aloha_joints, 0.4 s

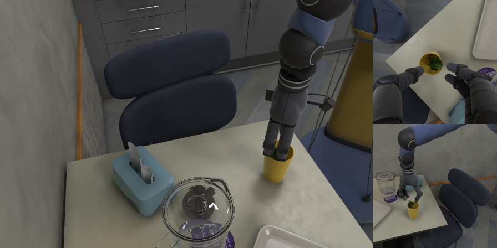R joints -62 146 53 104 -67 21 151, 753 -228 155, -7 -1 -100, 99 8 -7, 51, tips 0 -37 177, 15 36 178, -15 36 178. Torso joints 615. Camera 1302 -130 716, -60 -40 -69, -52 86 -5
[-1.089, 2.545, 0.931, 1.815, -1.174, 0.358, 2.634, 0.33, 0.000, -0.037, 0.177, 0.015, 0.036, 0.178, -0.015, 0.036, 0.178, 0.615]

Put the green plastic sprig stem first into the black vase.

[-1.091, 2.545, 0.931, 1.817, -1.172, 0.356, 2.634, 0.29, 0.000, -0.034, 0.177, 0.015, 0.033, 0.178, -0.015, 0.033, 0.178, 0.615]
